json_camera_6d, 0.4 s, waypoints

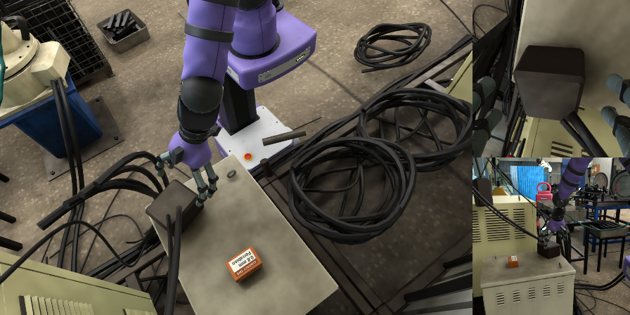R -121 59 661, -24 70 67, 80 54 -27, 108, tips 18 -62 147, 18 61 147, -18 61 147, -18 -61 147. Camera 674, -13 -52 -84
{"arm": {"position": [-0.121, 0.059, 0.661], "rotation": [0.551, -0.473, 0.687, 0.799, 0.536, -0.271], "gripper": 0.108, "thumb": [0.018, -0.062, 0.147], "index": [0.018, 0.061, 0.147], "middle": [-0.018, 0.061, 0.147], "ring": [-0.018, -0.061, 0.147]}}

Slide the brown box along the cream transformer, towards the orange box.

{"arm": {"position": [-0.137, 0.102, 0.703], "rotation": [0.551, -0.472, 0.688, 0.799, 0.536, -0.272], "gripper": 0.106, "thumb": [0.018, -0.060, 0.147], "index": [0.018, 0.060, 0.147], "middle": [-0.018, 0.061, 0.147], "ring": [-0.018, -0.060, 0.147]}}
